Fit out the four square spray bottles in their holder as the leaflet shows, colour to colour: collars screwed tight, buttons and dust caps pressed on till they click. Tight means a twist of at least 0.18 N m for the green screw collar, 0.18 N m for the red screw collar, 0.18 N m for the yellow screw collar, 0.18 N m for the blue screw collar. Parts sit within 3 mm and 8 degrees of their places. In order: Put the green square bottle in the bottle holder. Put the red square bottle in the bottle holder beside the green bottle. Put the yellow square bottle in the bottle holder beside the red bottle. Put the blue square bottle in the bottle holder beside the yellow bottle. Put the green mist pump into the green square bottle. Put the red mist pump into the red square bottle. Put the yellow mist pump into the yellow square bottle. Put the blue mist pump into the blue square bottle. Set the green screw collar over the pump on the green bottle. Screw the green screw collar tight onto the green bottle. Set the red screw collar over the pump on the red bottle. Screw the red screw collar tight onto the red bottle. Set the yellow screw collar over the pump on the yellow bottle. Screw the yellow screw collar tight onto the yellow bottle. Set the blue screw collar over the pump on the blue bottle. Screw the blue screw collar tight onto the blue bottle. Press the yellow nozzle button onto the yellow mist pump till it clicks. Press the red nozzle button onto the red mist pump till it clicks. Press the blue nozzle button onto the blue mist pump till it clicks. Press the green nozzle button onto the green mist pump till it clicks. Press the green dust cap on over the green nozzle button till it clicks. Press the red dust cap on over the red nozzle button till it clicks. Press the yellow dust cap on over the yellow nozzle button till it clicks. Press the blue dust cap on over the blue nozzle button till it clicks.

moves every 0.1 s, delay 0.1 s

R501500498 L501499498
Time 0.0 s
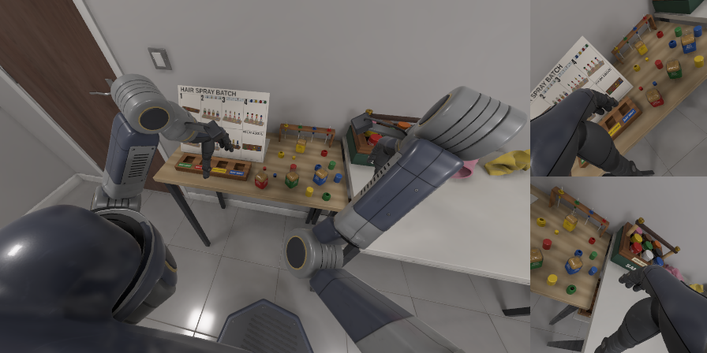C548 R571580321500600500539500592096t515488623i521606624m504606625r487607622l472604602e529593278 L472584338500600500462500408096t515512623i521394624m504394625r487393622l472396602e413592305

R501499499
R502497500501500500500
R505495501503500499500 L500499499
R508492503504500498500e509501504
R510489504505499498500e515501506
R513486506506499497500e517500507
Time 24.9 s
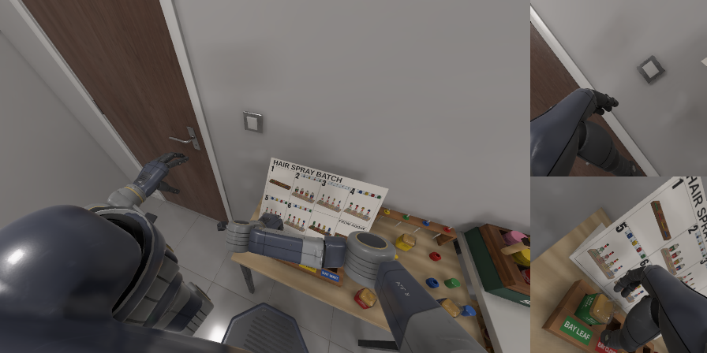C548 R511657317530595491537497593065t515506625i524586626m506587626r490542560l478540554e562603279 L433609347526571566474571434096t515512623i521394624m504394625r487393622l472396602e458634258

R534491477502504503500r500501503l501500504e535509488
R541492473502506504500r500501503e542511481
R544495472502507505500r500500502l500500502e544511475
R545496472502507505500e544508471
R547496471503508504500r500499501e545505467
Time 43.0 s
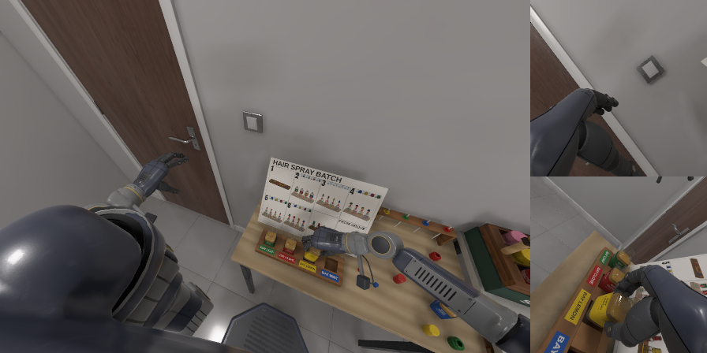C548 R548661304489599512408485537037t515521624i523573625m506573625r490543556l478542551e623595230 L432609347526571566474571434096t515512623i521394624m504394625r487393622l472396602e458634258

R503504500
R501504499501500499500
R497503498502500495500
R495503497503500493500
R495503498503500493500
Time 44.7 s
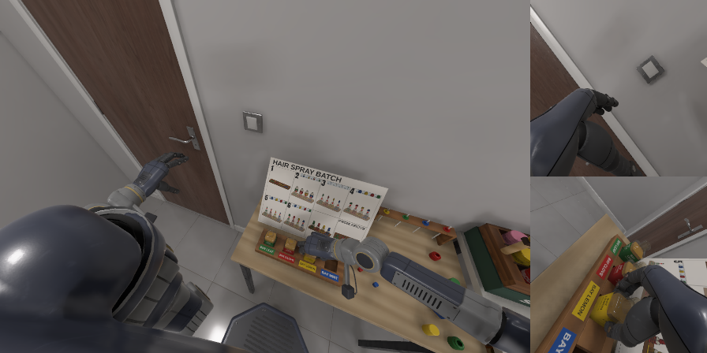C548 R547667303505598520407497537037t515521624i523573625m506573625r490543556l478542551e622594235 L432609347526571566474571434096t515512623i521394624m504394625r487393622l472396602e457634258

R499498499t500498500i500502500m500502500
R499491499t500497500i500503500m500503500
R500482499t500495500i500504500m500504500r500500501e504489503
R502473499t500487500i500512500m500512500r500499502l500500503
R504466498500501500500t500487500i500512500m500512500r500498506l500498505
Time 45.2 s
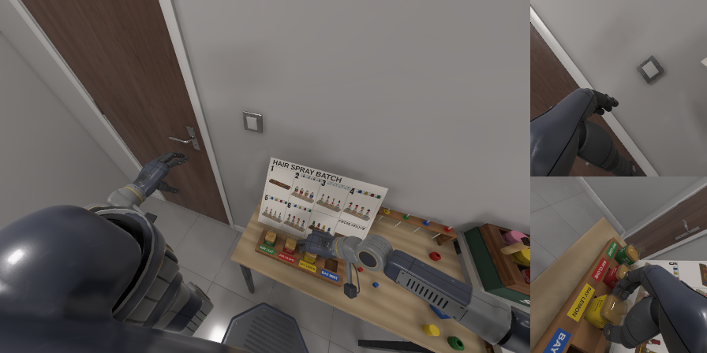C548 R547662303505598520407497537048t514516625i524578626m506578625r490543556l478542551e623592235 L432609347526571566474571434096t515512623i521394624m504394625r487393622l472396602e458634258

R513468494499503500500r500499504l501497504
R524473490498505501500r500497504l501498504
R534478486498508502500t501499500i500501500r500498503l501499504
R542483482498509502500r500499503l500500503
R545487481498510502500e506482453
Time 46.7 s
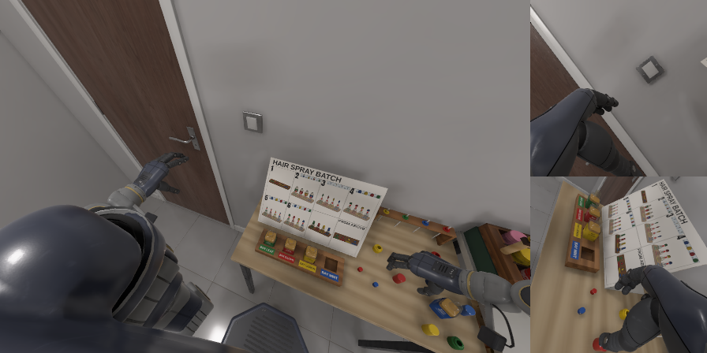C548 R610646278503600506436497577070t515504625i524589626m506589625r490540566l478539559e623575184 L433609347526571566474571434096t515512623i521394624m504394625r487393622l472396602e457634258

R546505478497511501500e494500490
R547505480498510501500e496501494
R546507482498509501500e499503500
R541508485498508501500e501504503
R535509487498506501500e502505506
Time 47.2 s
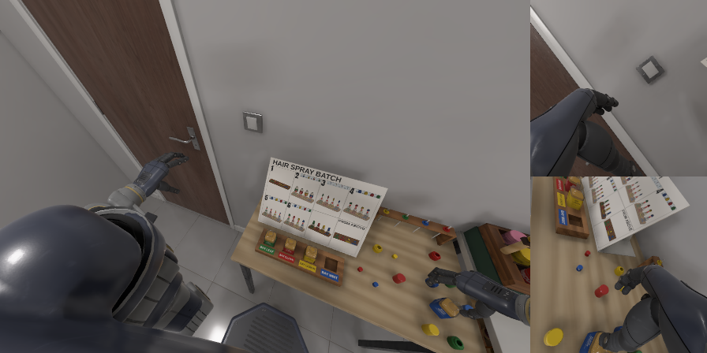C548 R636650268500600501453499588070t515504625i524589626m506589625r490540566l478539559e620577179 L433609347526571566474571434096t515512623i521394624m504394625r487393622l472396602e457634258

R525510491e502507507
R514509494e501506505
R505505497e501503503
hold
hold
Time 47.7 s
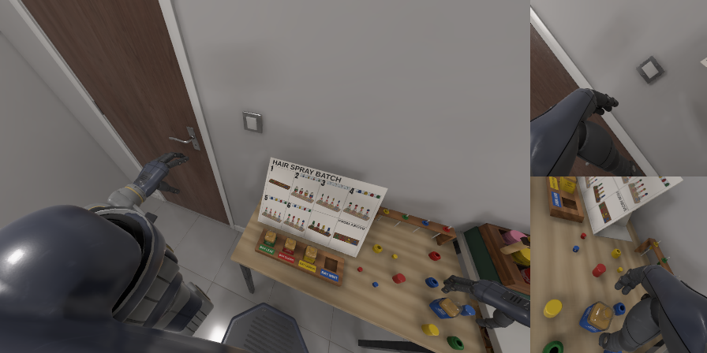C548 R646654264500600500456500590070t515504625i524589626m506589625r490540566l478539559e620580182 L432609347526571566474571434096t515512623i521394624m504394625r487393622l472396602e457634258

hold
R499509499t500504500i500496500m500495500
R499518499
R500523499500500499500t500504500i500496500m500495500
R501524499t500504500i500496500m500496500e499512506
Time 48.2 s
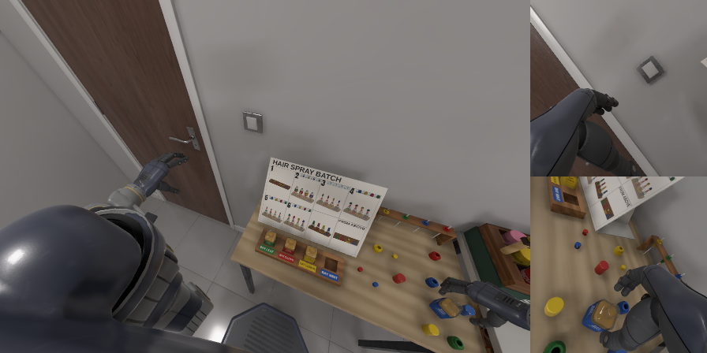C548 R646659264500600500456500590063t515507625i524585626m506585625r490540566l478539559e620582183 L433609347526571566474571434096t515512623i521394624m504394625r487393622l472396602e457634258

R500521500t500504500i500496500e499509506
R499515500t500501500i500499500
R498510500t500508499i500496499m500495499r500500499l501500499
R498506500t500502500i500499500m500498500r500500501l501500500
R499502500m500501500r500500501
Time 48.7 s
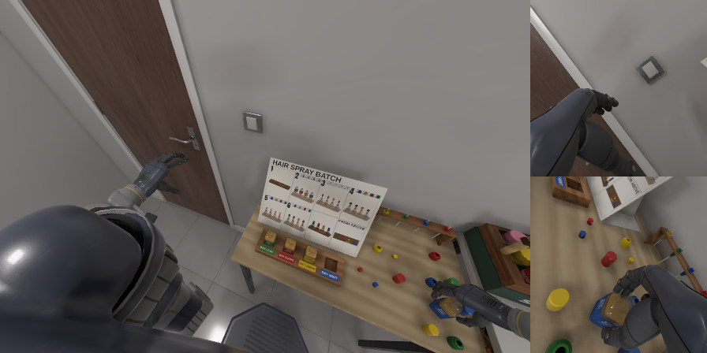C548 R646669264500600500456500590051t515514624i524580625m506579625r490540565l479539559e619588186 L432609347526571566474571434096t515512623i521394624m504394625r487393622l472396602e457634258

Rl500500501
hold
hold
R499500498t500508500i500492500m500491500
Rt500512500i500488500m500488500
Rt500512500i500488500m500488500
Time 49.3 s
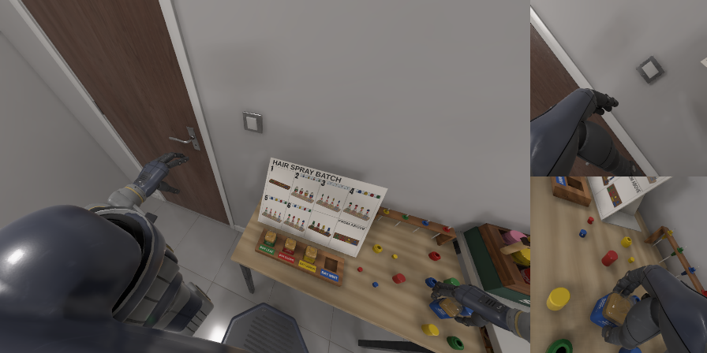C548 R646669264501600500456500590044t515517625i524576626m506576625r490540566l479539560e619588186 L432609347526571566474571434096t515512623i521394624m504394625r487393622l472396602e457634258

R499500499t500504499i500499499m500500499r500500499l500500499
Rt501512497i499497498m500497498r500500497l500500498
Rt502520495i499493498m499493497l501500497
Rt502520495i499491498m499491497r500500497
Rt501521495i499488498m499489497r500500497l501501497
R499498500m500489497r500500497
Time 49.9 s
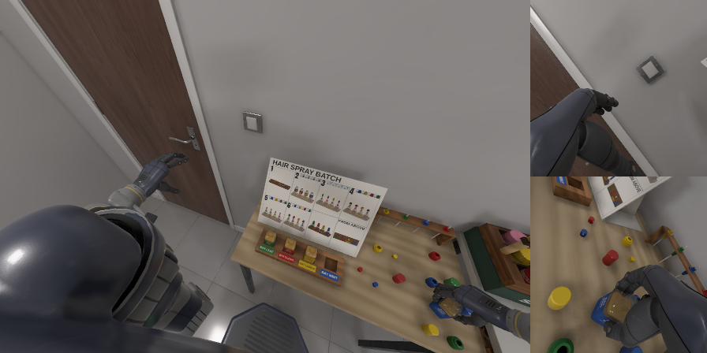C548 R646670264501600500456500590037t516521624i524573625m506573625r490540563l479539557e619588186 L432609347526571566474571434096t515512623i521394624m504394625r487393622l472396602e457634258

R498492500r500500497l500500498
R495485502500501500500r500500497l500500498
R485481505500503500500
R474479509499506500500i499489498r500501498l500501498e500484488
R464478512498510501500e501479488
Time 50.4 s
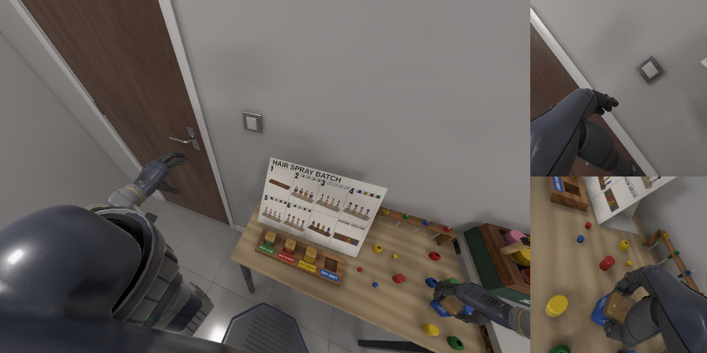C548 R643665265501600500458500591037t515521624i524573625m506573625r491540559l479540553e618586183 L432609347526571566474571434096t515512623i521394624m504394625r487393622l472396602e457634258

R457480515498513502500e503476491
R454484518498515503500r499501499l500501499e507474498
R454488519497516503500
R455491518497515503500
R456492516498514503500r500501499e509490513
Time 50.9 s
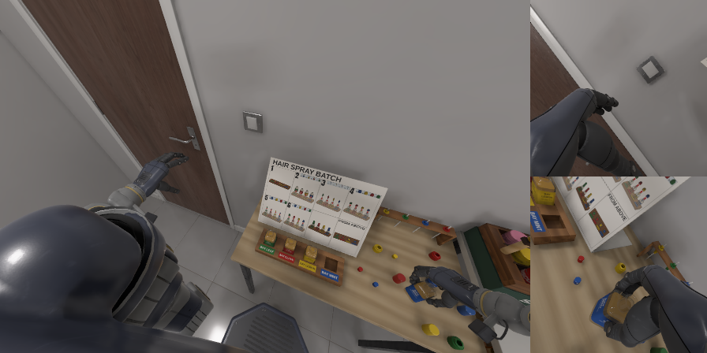C548 R621656274497600495481504598037t515521624i524573625m506573625r490541557l478541552e622572181 L433609347526571566474571434096t515512623i521394624m504394625r487393622l472396602e457634258

R455493517498514503500e500521508
R452494520498516503500e496540510
R452496521498517502500
R452499521498516502500
R453502522498516502500e484558531
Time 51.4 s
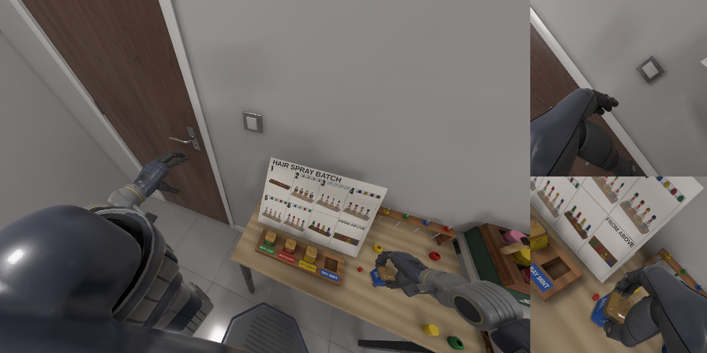C548 R595653284490599492508508599037t515521624i524573625m506573625r490542556l478542551e623583189 L432609347526571566474571434096t515512623i521394624m504394625r487393622l472396602e457634258

R453504521497516502500
R455505519498514502500
R460507516499511502500
R471509511499507501500
R483511506
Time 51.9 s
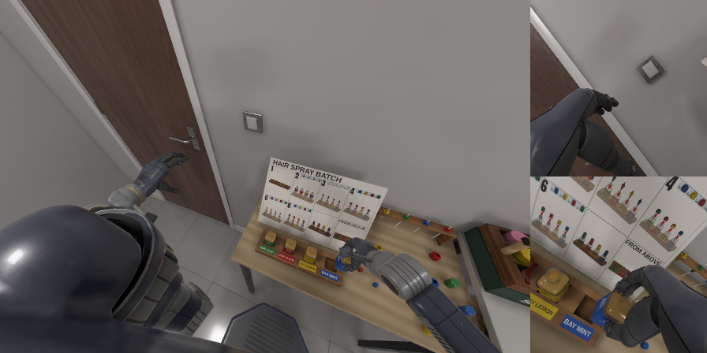C548 R571656295483598492534513593037t515521624i524573625m506573625r490542556l478542551e613610207 L433609347526571566474571434096t515512623i521394624m504394625r487393622l472396602e458634258

R492508502
hold
R500500499500500500500
hold
R500499499
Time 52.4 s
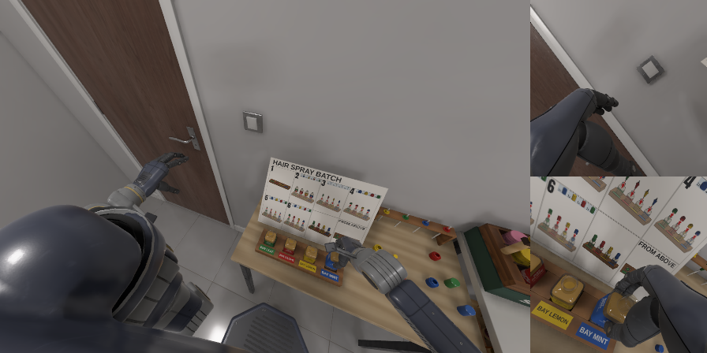C548 R566659297483598492536514592037t515521624i524573625m506573625r490542556l478542551e609614211 L432609347526571566474571434096t515512623i521394624m504394625r487393622l472396602e457634258

hold
hold
R501499498
hold
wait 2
R500500499501500500500
